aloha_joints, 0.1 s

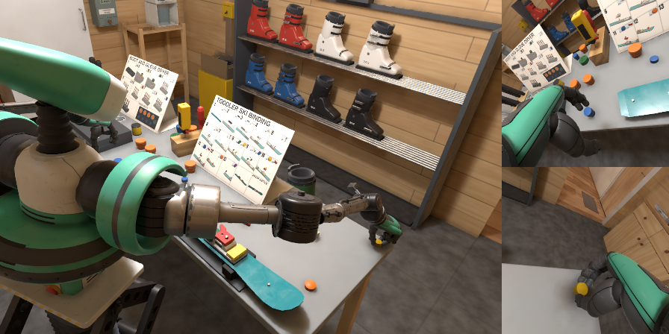R joints 80 63 -99 44 73 -38 49, 548 -678 17, 2 0 -100, 62 -79 1, 17, tips 15 30 124, 24 62 126, 6 62 125, -10 40 60, -21 40 54. L joints 84 91 -79 133 61 -63 49, 434 300 171, 0 1 -100, -100 0 0, 63, tips 15 -8 125, 24 -85 125, 6 -86 126, -10 -40 66, -22 -39 60. Torso joints 257. Base. Camera -371 -571 817, 78 30 -55, 39 -92 5
[1.464, 1.581, -1.385, 2.325, 1.068, -1.095, 0.863, 0.65, 0.015, -0.008, 0.125, 0.024, -0.085, 0.125, 0.006, -0.086, 0.126, -0.010, -0.040, 0.066, -0.022, -0.039, 0.060, 1.393, 1.105, -1.723, 0.769, 1.277, -0.672, 0.864, 0.18, 0.015, 0.030, 0.124, 0.024, 0.062, 0.126, 0.006, 0.062, 0.125, -0.010, 0.040, 0.060, -0.021, 0.040, 0.054, 0.257, 0.000, 0.000, 0.000]

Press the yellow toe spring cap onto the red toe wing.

[1.464, 1.582, -1.385, 2.325, 1.068, -1.095, 0.863, 0.65, 0.015, -0.008, 0.125, 0.024, -0.085, 0.125, 0.006, -0.085, 0.126, -0.010, -0.040, 0.066, -0.021, -0.039, 0.060, 1.412, 1.122, -1.719, 0.796, 1.264, -0.691, 0.867, 0.03, 0.017, 0.047, 0.119, 0.022, 0.051, 0.122, 0.006, 0.056, 0.123, -0.010, 0.041, 0.057, -0.021, 0.041, 0.053, 0.257, 0.000, 0.000, 0.000]
